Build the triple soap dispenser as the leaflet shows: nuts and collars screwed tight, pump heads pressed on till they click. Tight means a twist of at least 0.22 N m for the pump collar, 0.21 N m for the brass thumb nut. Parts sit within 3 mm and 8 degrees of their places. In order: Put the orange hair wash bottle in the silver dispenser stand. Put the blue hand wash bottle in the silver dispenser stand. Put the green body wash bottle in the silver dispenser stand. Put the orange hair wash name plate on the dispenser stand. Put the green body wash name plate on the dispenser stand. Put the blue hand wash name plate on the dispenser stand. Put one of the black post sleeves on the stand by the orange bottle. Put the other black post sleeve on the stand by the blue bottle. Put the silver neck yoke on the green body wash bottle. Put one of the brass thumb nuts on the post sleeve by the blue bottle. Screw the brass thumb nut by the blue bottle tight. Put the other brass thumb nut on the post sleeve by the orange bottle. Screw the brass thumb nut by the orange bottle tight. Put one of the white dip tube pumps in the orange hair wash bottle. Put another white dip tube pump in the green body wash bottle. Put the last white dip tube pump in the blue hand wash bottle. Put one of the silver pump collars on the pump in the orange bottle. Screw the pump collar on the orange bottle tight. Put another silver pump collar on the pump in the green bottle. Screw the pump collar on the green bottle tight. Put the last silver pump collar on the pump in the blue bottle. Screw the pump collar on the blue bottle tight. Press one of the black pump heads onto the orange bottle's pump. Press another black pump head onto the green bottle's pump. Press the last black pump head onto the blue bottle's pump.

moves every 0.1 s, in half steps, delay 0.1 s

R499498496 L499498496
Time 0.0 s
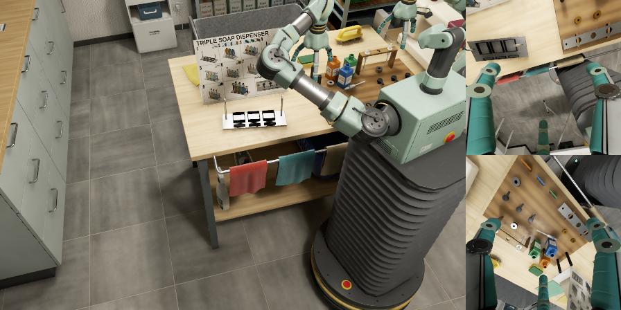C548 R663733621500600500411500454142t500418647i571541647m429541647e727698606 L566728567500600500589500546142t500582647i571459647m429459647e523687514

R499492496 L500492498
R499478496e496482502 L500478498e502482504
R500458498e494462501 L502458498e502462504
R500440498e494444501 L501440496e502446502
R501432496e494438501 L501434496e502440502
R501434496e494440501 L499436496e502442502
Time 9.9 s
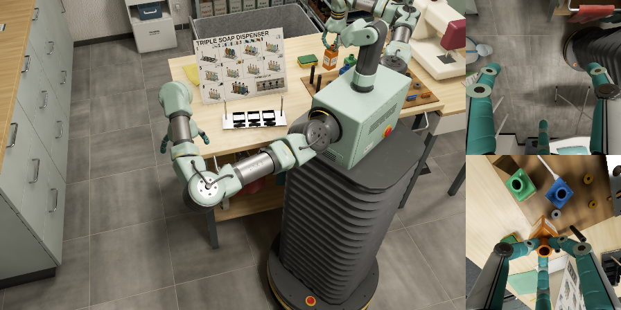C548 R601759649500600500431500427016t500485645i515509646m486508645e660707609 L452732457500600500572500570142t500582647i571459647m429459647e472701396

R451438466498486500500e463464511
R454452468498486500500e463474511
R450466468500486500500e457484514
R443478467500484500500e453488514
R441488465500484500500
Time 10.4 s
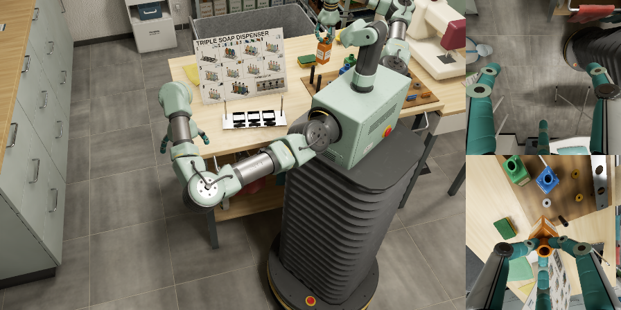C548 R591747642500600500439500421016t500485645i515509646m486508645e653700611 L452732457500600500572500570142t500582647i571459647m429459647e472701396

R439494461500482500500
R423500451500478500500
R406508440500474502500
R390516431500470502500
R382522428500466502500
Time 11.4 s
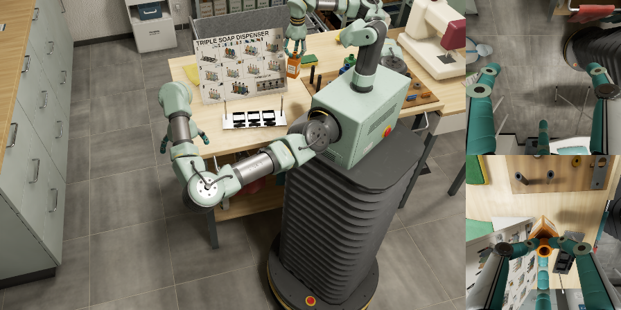C548 R553752620500600500472500404016t500485645i515509646m486508645e623701616 L452732457500600500572500570142t500582647i571459647m429459647e472701396

R377528419500464502500
R375528419500464502500
R377526421500466502500
R379528423500466502500
R379526423500466502500
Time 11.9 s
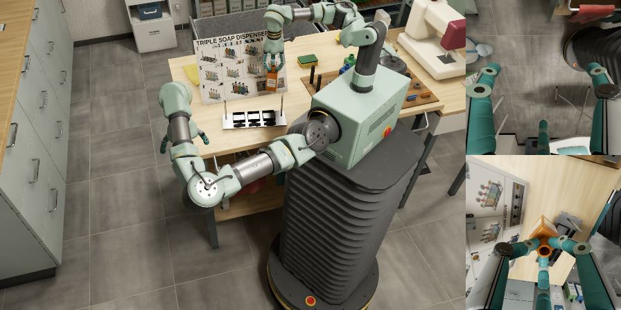C548 R528758605500600500496500400016t500485645i515508646m486508645e598703613 L452732457500600500572500570142t500582647i571459647m429459647e472702396

R377528421500464502500
R377530421500464502500
R379532425500466502500
R386534432500468502500
R413540447500474502500
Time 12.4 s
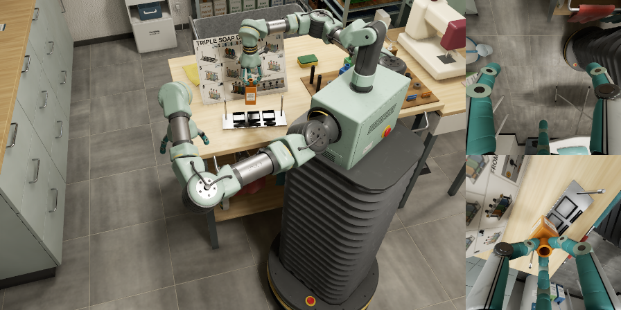C548 R503764590500600500519500402016t500485645i515508646m486508645e573706602 L452732457500600500572500570142t500582647i571459647m429459647e472702396

R443544465
R471536481500490502500
hold
hold
hold
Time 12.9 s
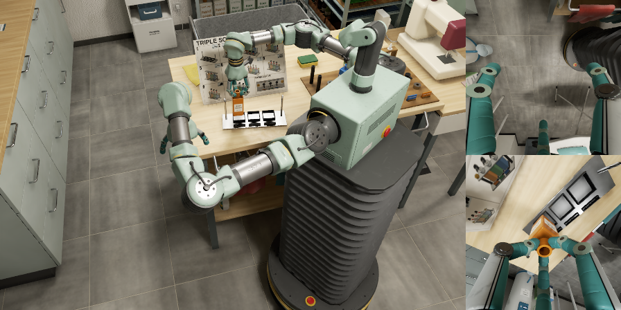C548 R491771583500600500531500405016t500485645i515508646m486508645e562710593 L452732457500600500572500570142t500582647i571459647m429459647e472701396

hold
hold
hold
hold
R506498501
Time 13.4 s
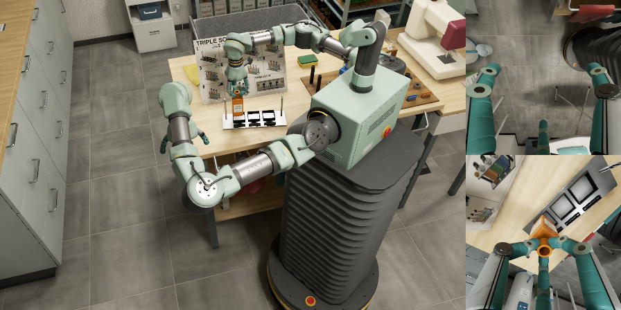C548 R491772583499600500531500405016t500485645i515508646m486508645e562710593 L452732457500600500572500570142t500582647i571459647m429459647e472701396

hold
R506498501
hold
hold
R506502497500508498500
R510506497499514496500
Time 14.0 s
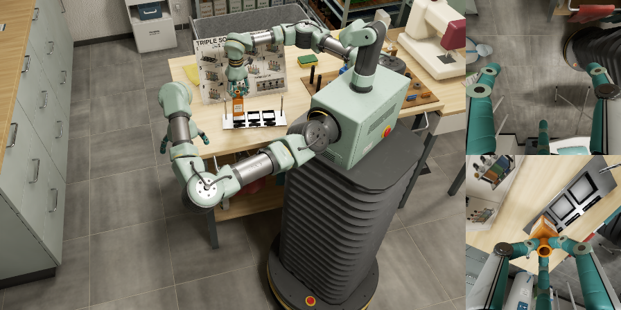C548 R491772583499600500531500405016t500485645i515508646m486508645e562710593 L452732457500600500572500570142t500582647i571459647m429459647e472701396

R509510495499516496500t501518490i474486482m523488485
R509514495500512498500
R507518495500508500500
R506520497500504500500
R504522499
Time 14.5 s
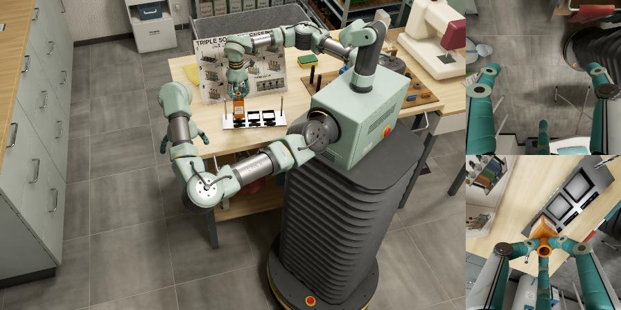C548 R492775582501600499524499403016t500485645i515509646m486508645e562712593 L452732457500600500572500570142t500582647i571459647m429459647e472701396

R504522499
R504518499
hold
hold
hold
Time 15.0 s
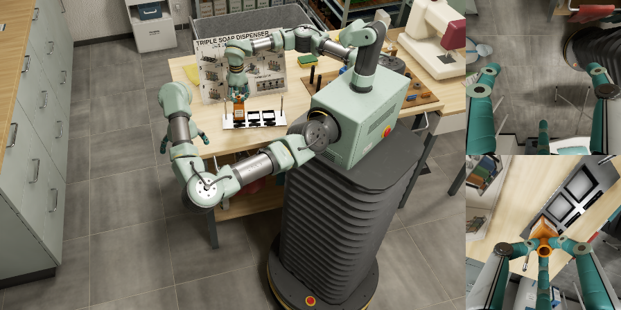C548 R492779582501600499523499403016t500485645i515509646m486508645e562715593 L452732457500600500572500570142t500582647i571459647m429459647e472701396

hold
Rt501514493i480489488m518491490
Rt500505498i493496497m506497497
Rt500499500i501500500m499500500
R504494499t500498500i502501500m498501500
R504474499t500497500i502501500m498501500
R506454501t500496500i503502500m497502500
R506442501t500490500i508505500m492505500
R510448503i506504500
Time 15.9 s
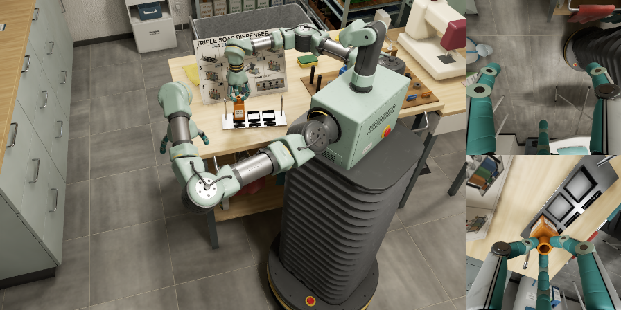C548 R492776582501600499523499403024t500481646i518510646m483510646e562713593 L452732457500600500572500570142t500582647i571459647m429459647e472701396

R530462510t500493500i505503500
R557478521m497502501
R591490535m498501501
R619496545t500499501
R634498551e618510574
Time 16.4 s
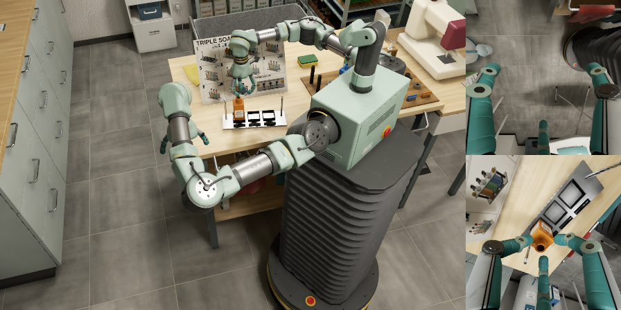C548 R499770585501600500523499403041t500472646i525514646m476515646e568709598 L452732457500600500572500570142t500582647i571459647m429459647e472701396

R638496553
R638494555
R636492557
R635494559500502500500
R634498557
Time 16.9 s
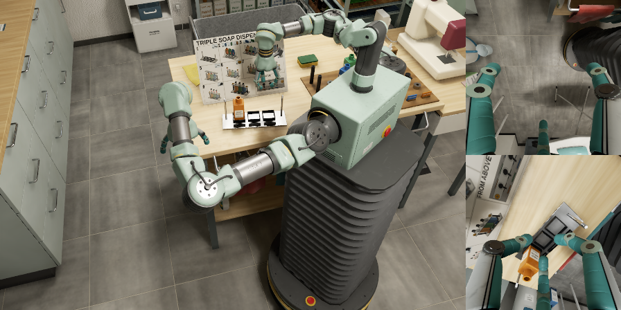C548 R525769595500600500523500403042t500471647i525514646m475515647e593709612 L452732457500600500572500570142t500582647i571459647m429459647e472702396

R638500557
R642500554
R642498556
R638500557
R637500559
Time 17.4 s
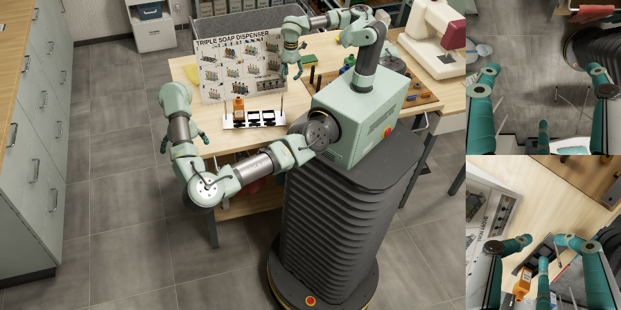C548 R551769607500600500522500402042t500471647i525514646m475515647e621709617 L452732457500600500572500570142t500582647i571459647m429459647e472702396

R637502561
R641502559
R644502556
R644502554
R642500552502500500500
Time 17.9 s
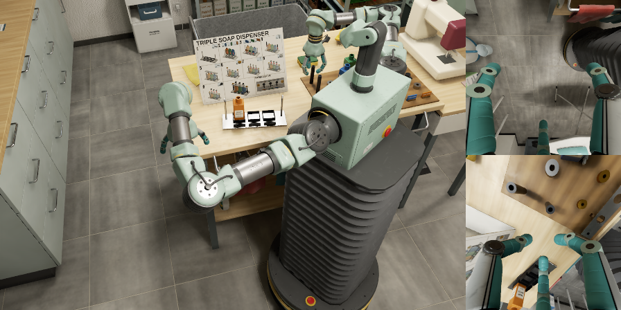C548 R578770619500600499522499402042t500471647i525514646m475515647e648709613 L452732457500600500572500570142t500582647i571459647m429459647e472702396

R638502551
R636504551
R632504552
R627502550
R611498544
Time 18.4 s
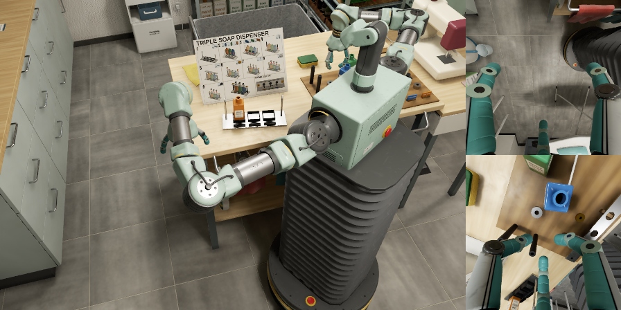C548 R605771629500600500522500402042t500471647i525514646m475515647e671710604 L452732457500600500572500570142t500582647i571459647m429459647e472702396

R589498535
R557496523
hold
hold
hold
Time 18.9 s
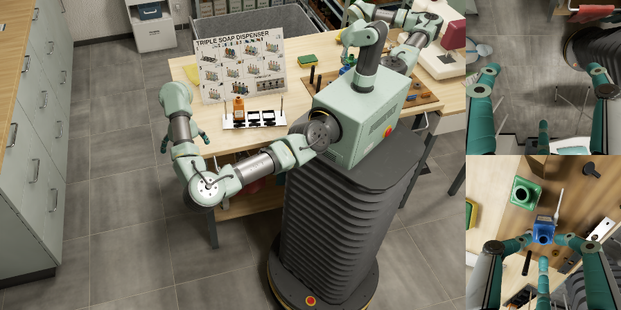C548 R621771636500600500522500402042t500471647i525514646m475515647e680711598 L453732457500600500572500570142t500582647i571459647m429459647e472701396

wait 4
R500498498
hold
hold
R497516494
R495534493500502502500
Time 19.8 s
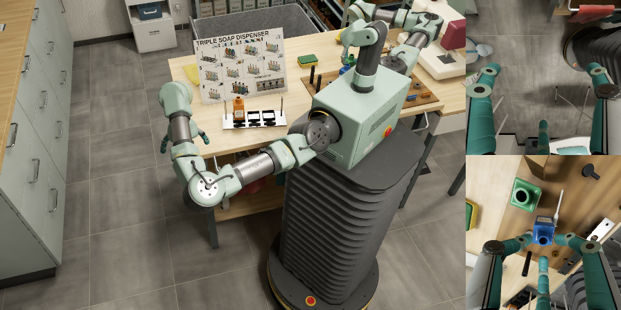C548 R621771636500600500522500402042t500471647i525514646m475515647e680711598 L452732457500600500572500570142t500582647i571459647m429459647e472701396

R495546493
R497546494
R499532496
hold
hold
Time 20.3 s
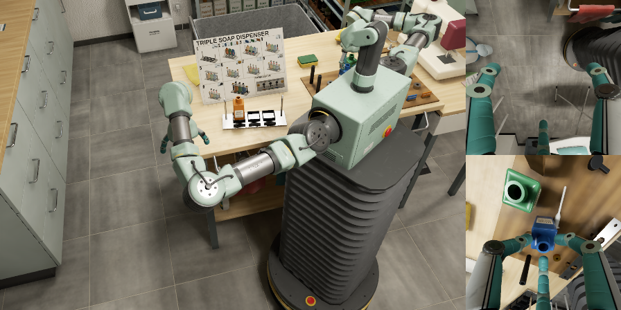C548 R620778635500600500521500402042t500471647i525514646m475515647e679712598 L452732457500600500572500570142t500582647i571459647m429459647e472701396

R502500498
hold
hold
R502498498500498500500t500509500i493496501m507496500
Rt500513500i490495500m510494500
Rt500513500i490494500m511494500
